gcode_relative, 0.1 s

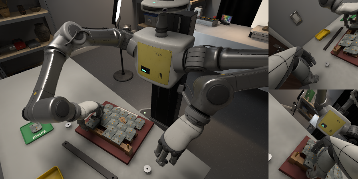R 567 -10 67, -8 -1 -100, -99 -11 8, 63, tips 12 11 134, 26 90 135, 7 91 136, -11 43 71. L 527 330 127, 0 0 -100, -97 23 0, 35, tips 14 -25 134, 25 -76 135, 7 -77 135, -11 -43 71. Base. Camera 771 408 589, -58 -50 -64, -63 78 -4

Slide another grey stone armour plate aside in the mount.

T1 G91 G1 X-0.1 Y-0.1 Z5.0 A0.0 B0.0 C0.2 S63.5
T2 G91 G1 X0.0 Y0.0 Z0.0 A0.0 B0.0 C0.0 S36.0
